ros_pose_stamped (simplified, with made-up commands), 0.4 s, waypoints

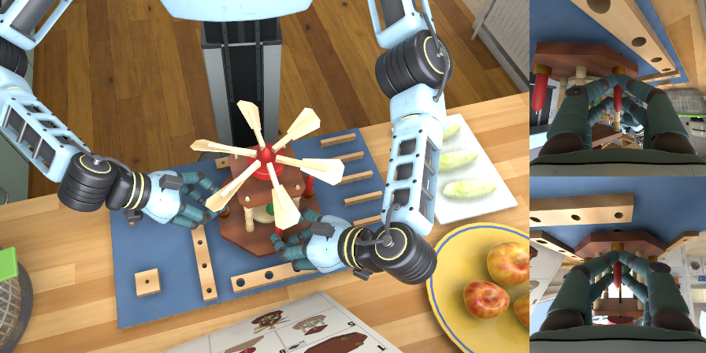R 454 -75 77, -9 76 -65, -99 -12 0, 0, tips 19 -4 131, 19 7 131, -19 12 131, -19 -13 131. L 527 51 76, -42 -63 -66, 84 -55 -1, 0, tips 19 5 130, 19 -6 130, -19 -12 131, -19 13 131. Base. Camera 792 -5 738, -51 4 -86, 8 100 0
right_pose: {position: {x: 0.4540, y: -0.0752, z: 0.0772}, orientation: {x: -0.678, y: 0.602, z: 0.315, w: 0.279}}
right_gripper: {position: 0.0000}
right_thumb: {thumb_x: 0.0189, thumb_y: -0.0040, thumb_z: 0.1305}
right_index: {index_x: 0.0186, index_y: 0.0075, index_z: 0.1307}
right_middle: {middle_x: -0.0186, middle_y: 0.0122, middle_z: 0.1310}
right_ring: {ring_x: -0.0186, ring_y: -0.0129, ring_z: 0.1308}
left_pose: {position: {x: 0.5275, y: 0.0514, z: 0.0763}, orientation: {x: 0.800, y: 0.434, z: -0.366, w: 0.194}}
left_gripper: {position: 0.0000}
left_thumb: {thumb_x: 0.0186, thumb_y: 0.0053, thumb_z: 0.1303}
left_index: {index_x: 0.0186, index_y: -0.0063, index_z: 0.1304}
left_middle: {middle_x: -0.0186, middle_y: -0.0123, middle_z: 0.1309}
left_ring: {ring_x: -0.0186, ring_y: 0.0127, ring_z: 0.1308}
base: {forward: 0.0000, left: 0.0000, turn_left: 0.000}

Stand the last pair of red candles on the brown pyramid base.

right_pose: {position: {x: 0.4538, y: -0.0750, z: 0.0773}, orientation: {x: -0.678, y: 0.602, z: 0.314, w: 0.279}}
right_gripper: {position: 0.0084}
right_thumb: {thumb_x: 0.0189, thumb_y: -0.0170, thumb_z: 0.1315}
right_index: {index_x: 0.0186, index_y: 0.0175, index_z: 0.1307}
right_middle: {middle_x: -0.0186, middle_y: 0.0182, middle_z: 0.1310}
right_ring: {ring_x: -0.0186, ring_y: -0.0180, ring_z: 0.1308}
left_pose: {position: {x: 0.5274, y: 0.0516, z: 0.0762}, orientation: {x: 0.800, y: 0.434, z: -0.365, w: 0.194}}
left_gripper: {position: 0.0086}
left_thumb: {thumb_x: 0.0186, thumb_y: 0.0173, thumb_z: 0.1313}
left_index: {index_x: 0.0186, index_y: -0.0173, index_z: 0.1314}
left_middle: {middle_x: -0.0186, middle_y: -0.0183, middle_z: 0.1309}
left_ring: {ring_x: -0.0186, ring_y: 0.0177, ring_z: 0.1308}
base: {forward: -0.0002, left: 0.0000, turn_left: 0.000}
